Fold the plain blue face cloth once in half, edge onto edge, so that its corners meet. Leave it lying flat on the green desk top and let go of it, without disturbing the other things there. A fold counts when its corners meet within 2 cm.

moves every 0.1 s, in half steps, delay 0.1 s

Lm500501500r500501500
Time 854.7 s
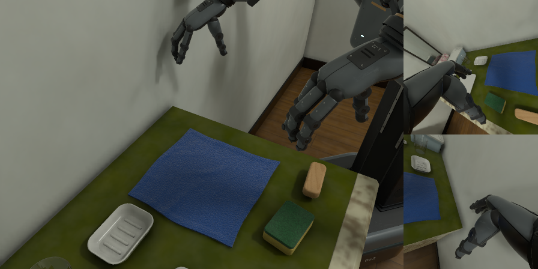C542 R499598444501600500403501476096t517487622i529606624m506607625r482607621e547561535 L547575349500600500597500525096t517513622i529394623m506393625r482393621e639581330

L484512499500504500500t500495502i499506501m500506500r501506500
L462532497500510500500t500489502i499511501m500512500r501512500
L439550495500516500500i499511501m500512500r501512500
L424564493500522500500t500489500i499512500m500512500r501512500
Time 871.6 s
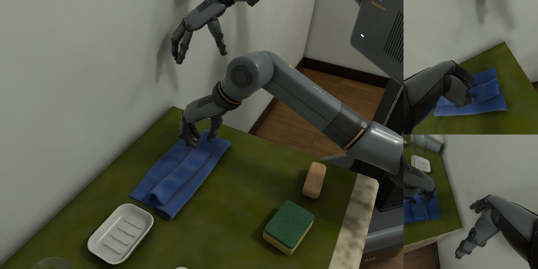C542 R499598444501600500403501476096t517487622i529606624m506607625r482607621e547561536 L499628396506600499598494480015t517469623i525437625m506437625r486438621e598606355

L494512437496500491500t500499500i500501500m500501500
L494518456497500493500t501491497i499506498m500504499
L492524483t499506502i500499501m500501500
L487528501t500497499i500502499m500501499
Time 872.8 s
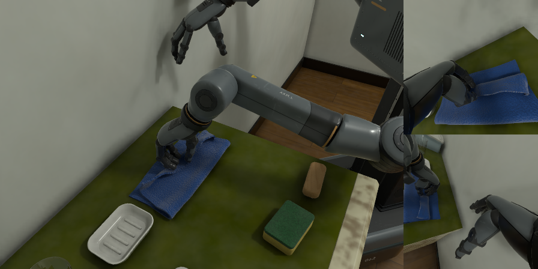C542 R499598444501600500403501476096t517487622i529606624m506607625r482607621e547561536 L485635389514599498597486480011t517467624i525440625m506440625r486439621e588601363

L470462517
L478450512
L489464507
L498488503
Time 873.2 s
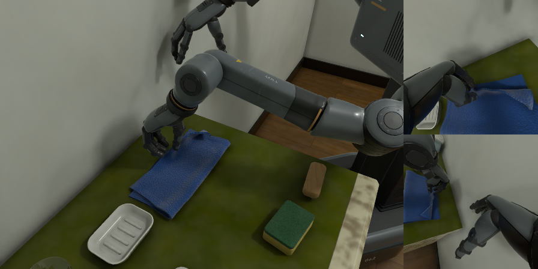C542 R499598444501600500403501476096t517487622i529606624m506607625r482607621e547561536 L479627393513599498597486480011t517467624i525440625m506440625r486439621e581595369

L500498500
hold
hold
hold
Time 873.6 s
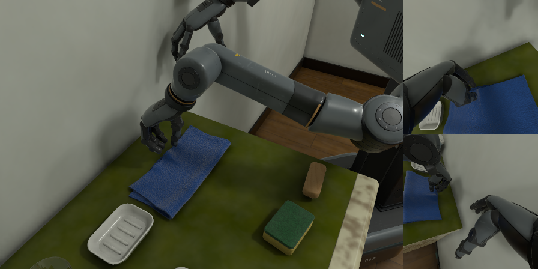C542 R499598444501600500403501476096t517487622i529606624m506607625r482607621e547561535 L478626393513599498597487480011t517467624i525440625m506440625r486439621e581595369

L493500493499490502500t500505500i501495500m500495500r500495500
L486500484499480502500t500511500i501489500m500489500r499490500
L480498480498472503500t500514500i501486500m500486500r499487500
L477498476497468505500m500490500r499490500
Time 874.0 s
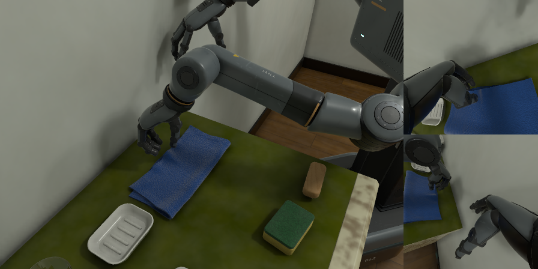C542 R499598444501600500403501476096t517487622i529606624m506607625r482607621e547561536 L476626391512599499599487490024t517473624i525433625m506433625r486433621e580594370

L478500474498466506500
L477500476498466506500e492490509
L475500475498466506500
L475500475497466505500
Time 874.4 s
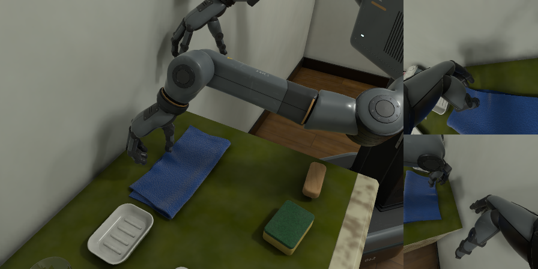C542 R499598444501600500403501476096t517487622i529606624m506607625r482607621e547561536 L471626385509600500598491516040t516481624i526425625m506425625r485425621e579593372

L477504476497466505500
L477504476498466506500
L475506475498466506500
L474506477497468505500
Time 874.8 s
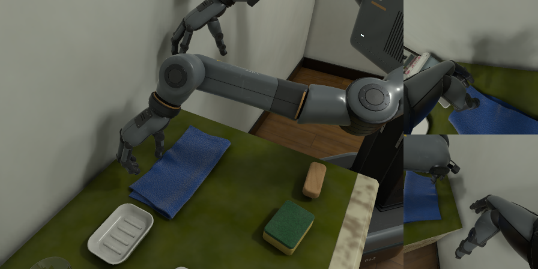C542 R499598444501600500403501476096t517487622i529606624m506607625r482607621e547561536 L466626380505600501591495540040t516482624i526425625m506425625r485425621e576591377

L478512479497466505500
L481516481497468505500
L486516484497474505500
L494514491498480503500
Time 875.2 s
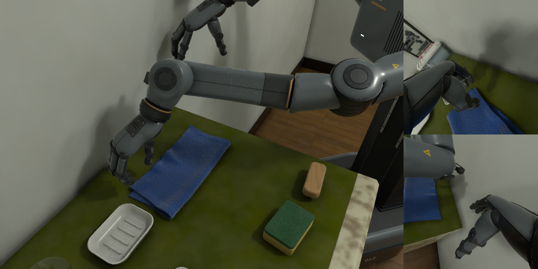C542 R499598444501600500403501476096t517487622i529606624m506607625r482607621e547561536 L461629375502600500579498561040t516482624i526425625m506425625r485425621e572586387

L498508496499488502500
hold
hold
hold
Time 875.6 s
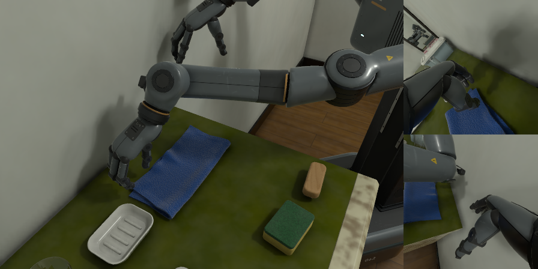C542 R499598444501600500403501476096t517487622i529606624m506607625r482607621e547561536 L461631374501600500574499567040t516482624i526425625m506425625r485425621e570585393

L502512497501498503500
L503522492
L504528490
L502524494
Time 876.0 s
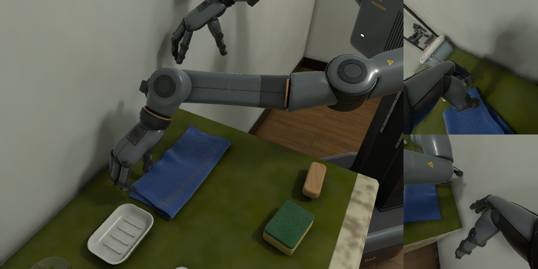C542 R499598444501600500403501476096t517487622i529606624m506607625r482607621e547561536 L461634373500600500573500568040t516482624i526425625m506425625r485425621e571587391

L502518497
L501512498
L500506500
hold
